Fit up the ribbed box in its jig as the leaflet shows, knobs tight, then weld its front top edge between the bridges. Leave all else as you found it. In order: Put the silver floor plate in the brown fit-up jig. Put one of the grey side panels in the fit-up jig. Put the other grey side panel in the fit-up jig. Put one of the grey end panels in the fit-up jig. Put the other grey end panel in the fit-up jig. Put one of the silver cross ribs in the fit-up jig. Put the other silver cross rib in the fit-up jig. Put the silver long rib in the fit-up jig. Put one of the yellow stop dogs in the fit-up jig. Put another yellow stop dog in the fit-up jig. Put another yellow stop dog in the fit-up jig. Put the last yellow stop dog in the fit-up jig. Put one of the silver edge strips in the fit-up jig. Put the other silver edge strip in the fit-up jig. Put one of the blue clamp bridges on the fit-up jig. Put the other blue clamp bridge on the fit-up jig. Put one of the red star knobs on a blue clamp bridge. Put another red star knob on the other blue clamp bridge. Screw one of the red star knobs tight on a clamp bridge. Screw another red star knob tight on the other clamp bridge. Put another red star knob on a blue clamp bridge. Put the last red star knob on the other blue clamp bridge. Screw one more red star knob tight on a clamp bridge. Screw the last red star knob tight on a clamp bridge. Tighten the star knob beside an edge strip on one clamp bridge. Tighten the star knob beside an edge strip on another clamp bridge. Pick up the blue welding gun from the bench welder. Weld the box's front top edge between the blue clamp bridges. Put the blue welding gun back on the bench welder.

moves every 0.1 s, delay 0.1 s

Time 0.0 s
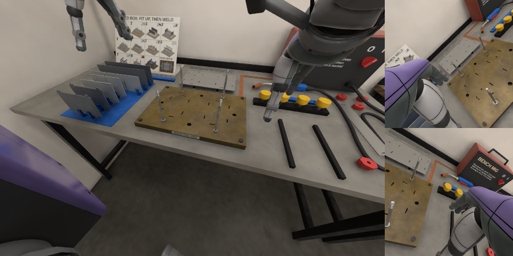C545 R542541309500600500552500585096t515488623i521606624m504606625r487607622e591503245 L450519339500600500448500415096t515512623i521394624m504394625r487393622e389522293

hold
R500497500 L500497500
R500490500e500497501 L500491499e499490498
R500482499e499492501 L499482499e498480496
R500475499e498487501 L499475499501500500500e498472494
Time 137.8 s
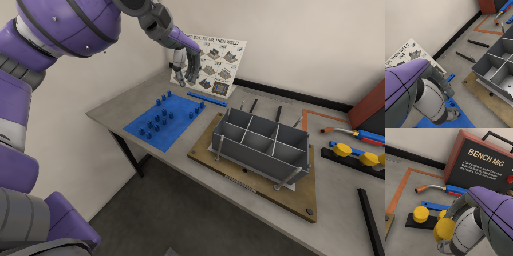C545 R628577295488598515577499563035t515520624i524571625m507570625r490542556e613547198 L495546345500600501426501433021t515472624i521435625m503435625r488435621e408526313

R445503508499487501500
R444502508500486501500e499503511
R444502508500486500500
R453509507500488500500
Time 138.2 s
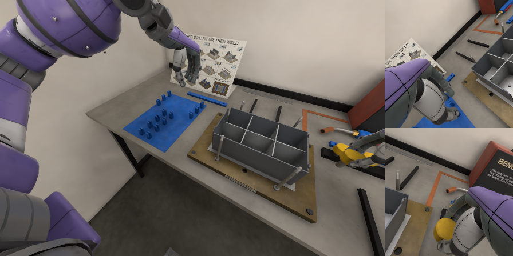C545 R605578298485598513564500577035t515520624i524571625m507570625r490542556e612549201 L495547345500600501426501433021t515472624i521435625m503435625r488435621e408526313

R469521506500490501500
R485526504500494501500
R493524502
R497514501
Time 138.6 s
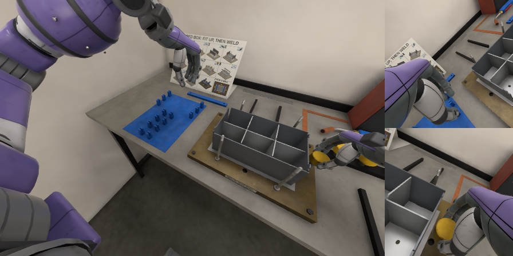C545 R591585300484598510553500585035t515520624i524571625m507570625r490542556e611554204 L495547345500600501426501433021t515472624i521435625m503435625r488435621e409526313

R499505501
hold
R500499500
Rt504525494r500501499
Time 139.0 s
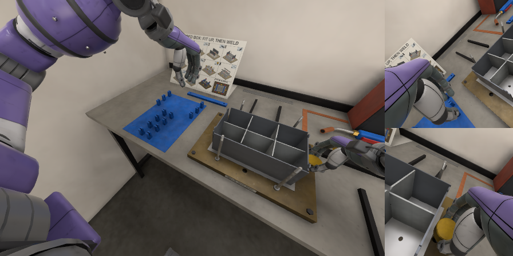C545 R590589301483598510553500585035t515520624i524571625m507570625r490542556e610555204 L495547345500600501426501433021t515472624i521435625m503435625r488435621e408526313

R499499501
R497500504499500500500
R497500505
R498500503499500500500
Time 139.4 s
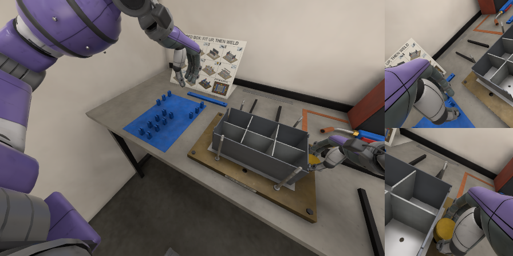C545 R590590302483598510553501585035t516520624i524571625m507570625r490543555e610556205 L495547345500600501426501433021t515472624i521435625m503435625r488435621e408526313

R499501500
R500502499
R500503500t502526493m499488496
R500503500
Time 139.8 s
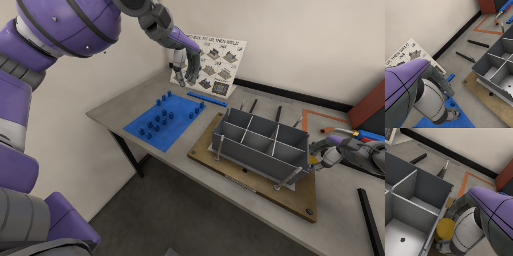C545 R589590302483598509553501585035t516520624i524571625m507570625r490543555e610556206 L495547345500600501426501433021t515472624i521435625m503435625r488435621e408526313

R500504500
R500504499
R500503500
R500502500
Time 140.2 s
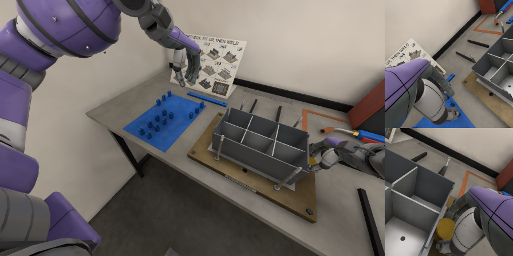C545 R589592302483598509553501585035t516520624i523571625m506570625r490543555e610557206 L495547345500600501426501433021t515472624i521435625m503435625r488435621e408526313

R500501500
R500501500
hold
hold
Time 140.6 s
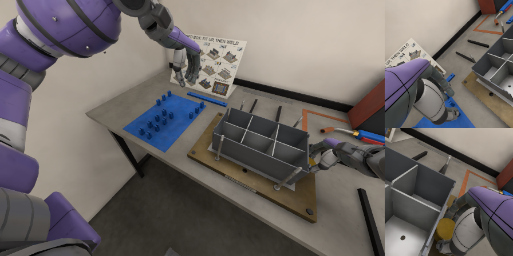C545 R589593302483598509553501585035t516520624i523571625m506570625r490543555e609557206 L495547345500600501426501433021t515472624i521435625m503435625r488435621e408526313

hold
R500500500t501526493
R500503500
R500506500
R500507500
R500506499
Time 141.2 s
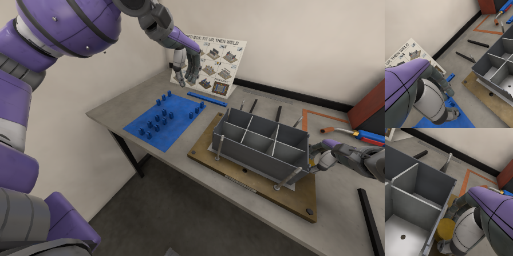C545 R589595302483598509553501585035t515520624i523571625m506570625r490543555e609558206 L495547345500600501426501433021t515472624i521435625m503435625r488435621e408526313

R500506499
hold
hold
hold
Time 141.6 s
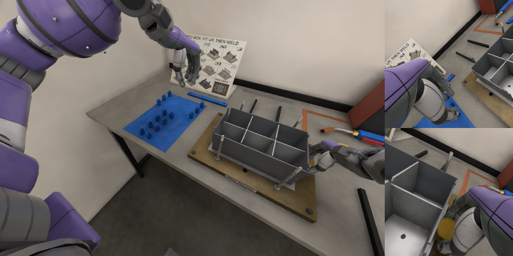C545 R589596303483598510553501585035t515520624i523571625m506570625r490543555e609559206 L495547345500600501426501433021t515472624i521435625m503435625r488435621e409526313

hold
R500499500500500500500
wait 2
R500500500
hold
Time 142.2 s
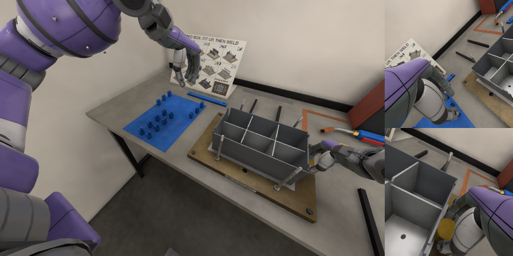C545 R589595302483598510553501585035t515520624i523571625m506570625r490543555e609558206 L495547345500600501426501433021t515472624i521435625m503435625r488435621e408526313

R500499500
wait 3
R500500500t501521495i499489498m500490497
R500503500t500508499i500496499m500496499
R500506500499500500500t500499500i500501500m500501500
Rt500499500
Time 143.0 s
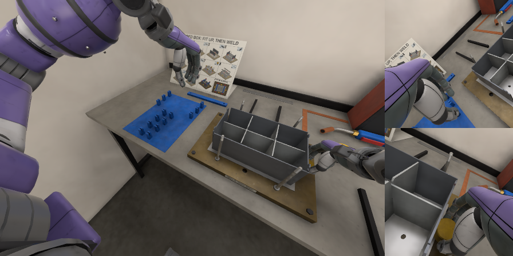C545 R589595302483598510553500585036t514520624i524571626m506570625r490543555e609559205 L495547345500600501426501433021t515472624i521435625m503435625r488435621e409526313

R500505499t500499500i499502500m500502500
Rt500498500i500502500m500502500
Rt500495500i500505500m500506500r500499501
R500500500t500491500i500511500m500511500r500499505
